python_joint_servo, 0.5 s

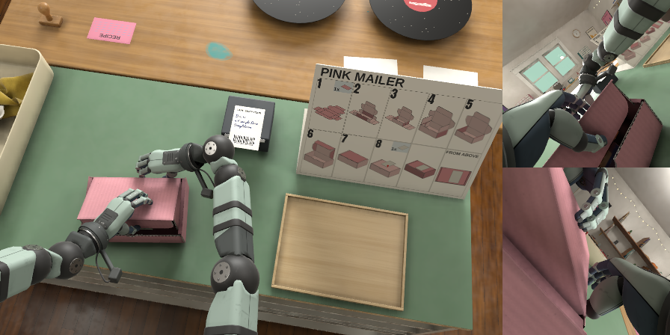R joints 86 9 55 24 -22 -72 -78, 635 -30 49, -1 42 -91, -2 91 42, 39, tips 13 13 104, 18 65 105, 3 65 105, -11 66 102. L joints 143 -2 22 119 -10 34 -12, 522 -24 108, 29 -35 -89, -83 38 -41, 50, tips 13 -8 105, 18 -71 106, 3 -71 105, -11 -71 102. Torso joints 619. Base. Camera 224 -263 1100, 38 0 -92, 1 -100 1
right.servo_j([1.510, 0.160, 0.965, 0.415, -0.378, -1.264, -1.363])
right.gripper.move(0.039)
right.move_thumb(0.013, 0.013, 0.104)
right.move_index(0.018, 0.065, 0.105)
right.move_middle(0.003, 0.065, 0.105)
right.move_ring(-0.011, 0.066, 0.102)
left.servo_j([2.491, -0.036, 0.377, 2.075, -0.178, 0.591, -0.204])
left.gripper.move(0.050)
left.move_thumb(0.013, -0.008, 0.105)
left.move_index(0.018, -0.071, 0.106)
left.move_middle(0.003, -0.071, 0.105)
left.move_ring(-0.011, -0.071, 0.102)
torso.move(0.619)
base.move(0.000, 0.000, 0.000)

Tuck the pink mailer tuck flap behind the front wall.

right.servo_j([1.510, 0.161, 0.964, 0.418, -0.381, -1.265, -1.364])
right.move_thumb(0.013, 0.014, 0.104)
right.move_index(0.020, 0.065, 0.106)
left.servo_j([2.461, -0.049, 0.371, 2.099, -0.199, 0.697, -0.255])
left.gripper.move(0.047)
left.move_thumb(0.009, -0.012, 0.105)
left.move_middle(0.004, -0.071, 0.106)
